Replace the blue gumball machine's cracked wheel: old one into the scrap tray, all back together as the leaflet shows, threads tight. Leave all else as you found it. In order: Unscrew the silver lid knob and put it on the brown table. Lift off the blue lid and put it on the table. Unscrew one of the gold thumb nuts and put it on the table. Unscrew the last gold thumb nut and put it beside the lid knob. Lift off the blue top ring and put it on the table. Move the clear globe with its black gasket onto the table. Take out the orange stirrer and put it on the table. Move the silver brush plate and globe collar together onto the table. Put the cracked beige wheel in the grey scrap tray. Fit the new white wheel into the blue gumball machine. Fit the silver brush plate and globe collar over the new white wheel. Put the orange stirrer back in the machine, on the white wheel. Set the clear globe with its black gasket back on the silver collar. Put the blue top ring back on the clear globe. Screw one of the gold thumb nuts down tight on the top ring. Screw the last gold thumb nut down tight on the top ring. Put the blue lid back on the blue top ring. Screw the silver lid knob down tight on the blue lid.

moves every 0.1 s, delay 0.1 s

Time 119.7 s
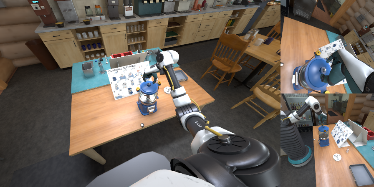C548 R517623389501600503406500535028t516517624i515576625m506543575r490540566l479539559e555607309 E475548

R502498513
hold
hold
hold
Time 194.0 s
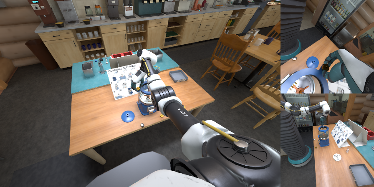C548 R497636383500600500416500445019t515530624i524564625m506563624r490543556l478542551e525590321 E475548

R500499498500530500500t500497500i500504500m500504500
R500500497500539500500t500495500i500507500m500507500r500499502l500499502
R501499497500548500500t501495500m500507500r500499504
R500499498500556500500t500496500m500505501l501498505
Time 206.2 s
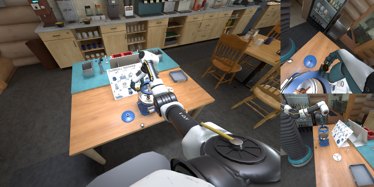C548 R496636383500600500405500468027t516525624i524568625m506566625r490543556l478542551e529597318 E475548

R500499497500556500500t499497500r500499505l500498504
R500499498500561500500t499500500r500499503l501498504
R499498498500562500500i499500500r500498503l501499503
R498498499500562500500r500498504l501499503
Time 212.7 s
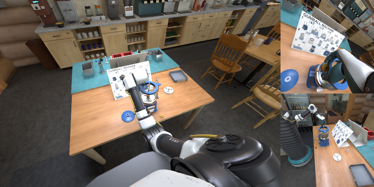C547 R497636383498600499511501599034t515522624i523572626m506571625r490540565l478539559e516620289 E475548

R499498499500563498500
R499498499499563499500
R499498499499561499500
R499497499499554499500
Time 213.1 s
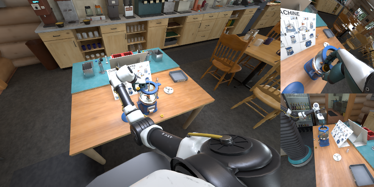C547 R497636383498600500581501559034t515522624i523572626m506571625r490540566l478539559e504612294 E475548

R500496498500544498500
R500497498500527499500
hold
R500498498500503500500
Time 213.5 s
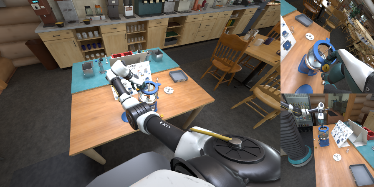C548 R497636383500600500599500512034t515522624i523572626m506571625r490540566l478539559e500598305 E475548

hold
R499498498500500500500
R499498499t500511500i500493500m500490501
R499498499500498500500
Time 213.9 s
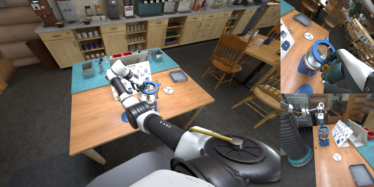C547 R497636383500600500599500511034t515522624i523572626m506571625r490540566l478539559e499598306 E475548

Rt500507500i500493499m500494500
R500498499500498500500t500499499i500493499m500499499
R499499499500498500500t500507498i500496499m500495498r500500499
R499499498500498500500t501515496i499494499m500491497r500500497l501500497
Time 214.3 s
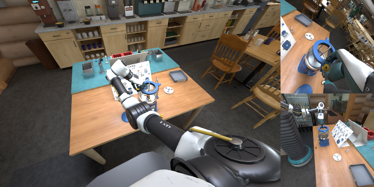C547 R497636383500600500599500513022t515528625i524564626m506565626r490540566l478539559e499598305 E475548

R499498498500489500500t501516496i499495498
R499498498500470500500i499494498r500500497
R499498498500452500500r500500497l501500498
R500498498500442500500m500491497l501500498
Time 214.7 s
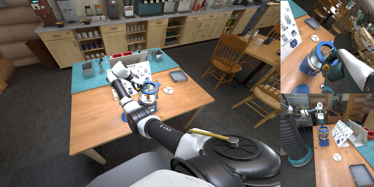C548 R497636383500600500593500537019t515530624i524564625m506564626r490540563l479539557e500603302 E475548

R500498499500439500500t501516495i499493498m499490496r500500497l500500498
R500498499501438500500t501518494i498492497m499489495r500500497l500500498
R499498499501438500500t501520493i498491497l500500498
R499498499501437500500r500501497l500501498
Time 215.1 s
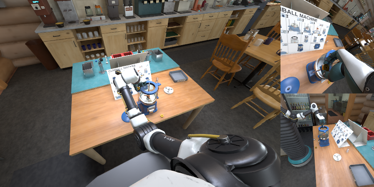C547 R497636383500600499537501593018t515530624i524563625m505563625r490540559l479539554e507616290 E475548

R499498499500438500500l500501498
R499498499500438500500
R499498499500438500500
R499498499500438501500r500502499l500501499
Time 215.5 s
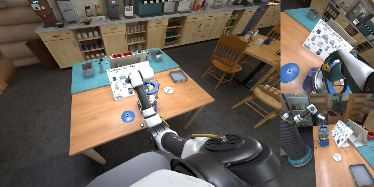C547 R496636383501600500456501590018t515530624i523563625m505563625r490540557l479540552e523621292 E475548

R499498499499438501500
R499498499499437501500
R498498499499438500500
R498498499499441500500
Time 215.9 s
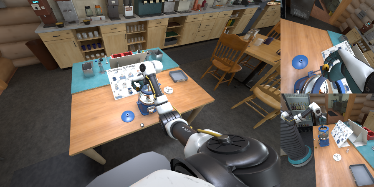C547 R496636383501600500404501528018t516530624i523563625m505563625r490542556l478541551e535614304 E475548

R498498499499445500500
R499498499499452501500
R499498498499460501500t499520493i499492498m501492497r499501499
R499498498499476500500
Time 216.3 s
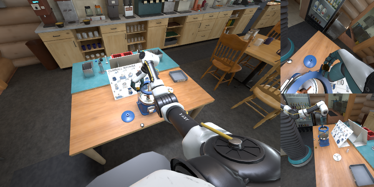C547 R496636383500600501409500459017t517530624i524563625m505562625r490542556l478541551e529598318 E475548

R499498498499489499500
R499498497t497519494
hold
hold
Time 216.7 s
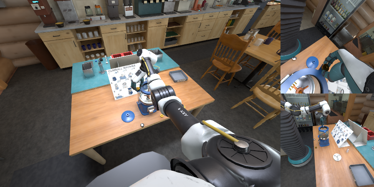C548 R497636383500600500416500446018t517530624i524563625m506562625r490543556l478541551e525590322 E475548

R498498497500501499500t499511497i499495499m500495498
R499498498500504499500t501501500i500499500m500499500
R499499498500517499500t501498500i500502500m500502500
R499499498499531500500t501497500i500505500m500504500
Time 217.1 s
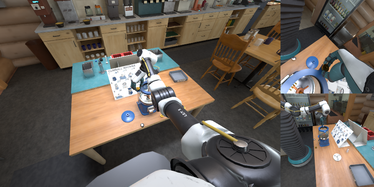C548 R496636383500600501414500448020t517529625i525563625m506563626r490543556l478541551e526591321 E475548

R500499498499541500500t499494500i499508500m500509500r500499502l500499501
R501499498499550500500t499494499r500498504l500499503
R500499497499557500500t499495500m500505500
R500499497500561500500t499499500i500501500r500499506l501499506
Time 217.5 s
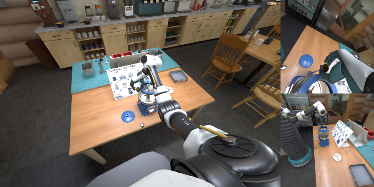C548 R496636383500600500400500504034t516522624i524571626m506571626r490541558l478540553e534605312 E475548

R499498498500562500500l501500504
R498498498500562500500r500500504
R498499499500563500500l500500502
R499499499500563499500r500500502
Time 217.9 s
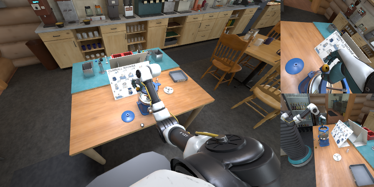C547 R496636383499600499435500576035t516522625i524572626m506572625r490541563l479540557e532618298 E475548

R500499499500562498500r500500502
R500499498500562498500l500500501
R499499499500562498500
R499498499500563498500r500499501l501499501
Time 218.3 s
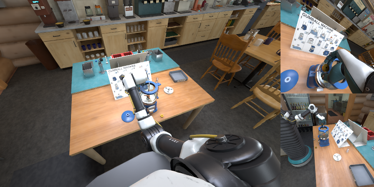C547 R497636383498600500513501599035t515522625i524572626m506572625r490541565l478540559e516620289 E475548

R498498499499562499500
R499498499499563499500
R499498499499561499500
R500497499500554498500
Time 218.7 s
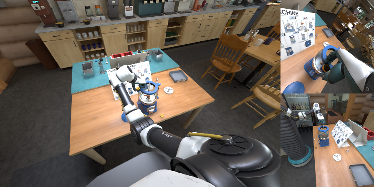C547 R497636384498600500582502557035t515522625i524572626m506572625r490540566l479539560e504611294 E475548

R500496498500542498500
R500496498500525499500
hold
hold
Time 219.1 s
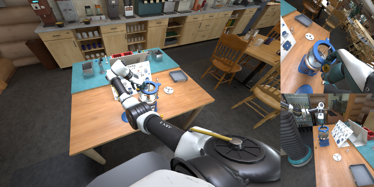C548 R497636383500600501599500511035t515522625i524572626m506572625r490540566l479539560e500598305 E475548

hold
R499498498500500500500
Rt500511500i500488500m500489500
R499499499500499500500t500505499i499497499m500498499r500500499
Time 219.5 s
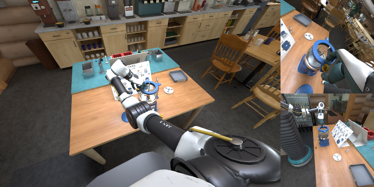C547 R497636383500600500599500511034t516522625i524572626m506571625r490540566l479539560e499598306 E475548

R499498499500498500500t500504500i500496500m500496500r500501500
R499498498500498500500t500501500i500498500m500499500
R500498498500498500500t500509498i500493499m500494499r500500499l500501499
R500499498500498500500t501516495i499490497m499491497r500500497l500500497
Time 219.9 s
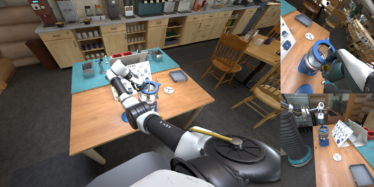C548 R496636383500600500599500513023t515528625i524565626m507566626r490541566l479539560e499598305 E475548

R500499498500487500500t501520493i498489496m499490496l501500497
R499499498500468500500i498490497r500500497l501500497
R499498498500451500500r500500497l501501497
R500498498500442500500
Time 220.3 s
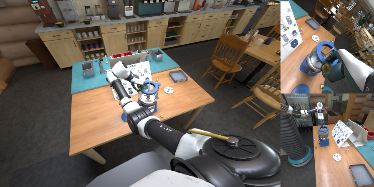C548 R497636383500600500592501539018t515530624i524564625m506564625r490540563l479539556e500603301 E475548

R500499498500439500500t501518495i499489497r500500497l500500498
R500499499501437500500r500500497l500500498
R500499499501438500500
R500499499501437500500i498490497r500501497l500501498
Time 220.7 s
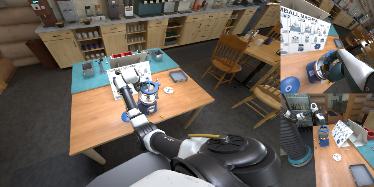C547 R496636383500600499535501594018t515530624i524563625m506564625r490540559l479540553e507616290 E475548

R499499499500437500500
R499499499500437500500
R499499499500437500500
R499499499500437500500t502519493r500501499l500501499
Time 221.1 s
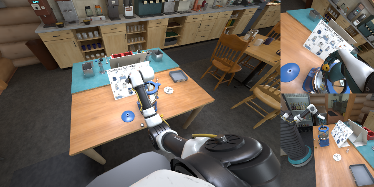C547 R496636383501600500454500589019t515529624i524563625m506563625r490541557l479541552e523621292 E475548

R499499499499438500500
R499499500499438501500
R499499500499439501500t502519494r499502499
R499498500499442501500
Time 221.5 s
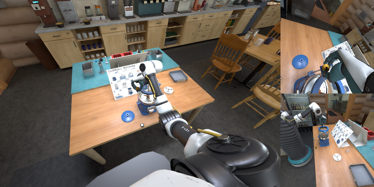C547 R496636383501600501403501526019t515529624i524562625m506562624r490542556l478542551e535614304 E475548

R499498499499447500500m500494498
R499498499499453500500
R499498499499461500500
R499498498499476500500
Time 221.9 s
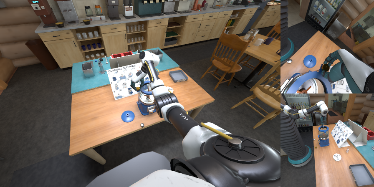C547 R497636383500600501409500459018t517529624i524563625m506562624r490543556l478542551e530598318 E475548

R499498498t499520494m500495498
R499498498499497499500
hold
hold
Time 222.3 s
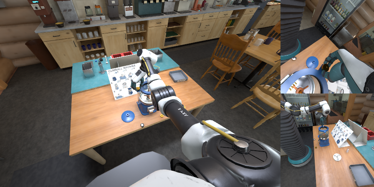C548 R497636383500600500416500446018t517530624i524563625m506562624r490543556l478542551e525590322 E475548

hold
R498498498500501500500t499511497i499494498m500497499
R499498498500504500500t500501500i500499500m500499500
R499498498500517499500t500498500i500502500m500502500
R499498497499531499500t500496500i500504500m500504500
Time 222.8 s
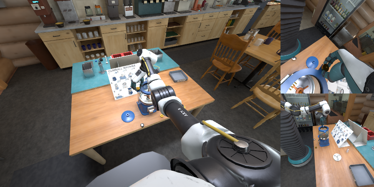C548 R496635383500600500415500447019t517529624i524564625m506562625r490543556l478542551e525591321 E475548

R500499497499541500500t499494500i500508500m500508500r500499502l500499501
R501499497500550500500t499495500i500507500r500498504l500499504
R500499498500556500500t499497500r501496505l500499503
R499498498500561500500r500498506l501499505
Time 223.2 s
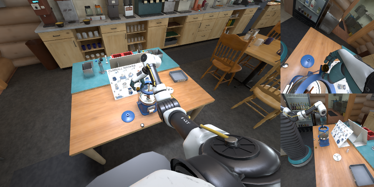C548 R497636383501600500400501494032t516523625i524571626m506569625r490542557l478541552e534605312 E475548

R498498499500562500500m500501501r500500504
R498498499501562500500r500501503l500500503
R499498499501562500500i500499500r500500502l500500502
R499498499500561500500r500500502l500500502
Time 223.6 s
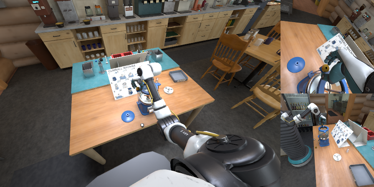C547 R496636383500600499428501569035t516521624i524572625m506571626r490541563l478540557e532618298 E475548

R499499499500561499500r500500502
R499499498500561498500
R499499498500561498500l501499501
R499498499500562499500
